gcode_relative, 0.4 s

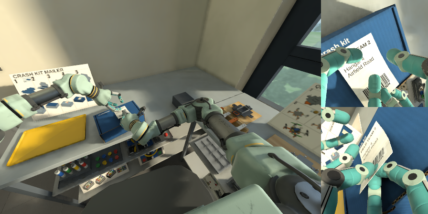R 574 47 949, 87 34 -36, -34 -11 -93, 0, tips 0 -8 146, 5 4 146, -6 3 147. L 647 72 980, 24 -52 -82, 36 -74 57, 37, tips 0 26 147, 23 -13 147, -23 -13 147. Base. Head -17 42. Camera 107 -25 1406, 71 -22 -67, -30 -96 0

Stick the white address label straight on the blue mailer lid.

T1 G91 G1 X-0.2 Y0.4 Z0.1 A0.0 B0.0 C0.0 S2.0
T2 G91 G1 X1.1 Y-2.7 Z-25.7 A0.0 B0.0 C0.0 S36.9
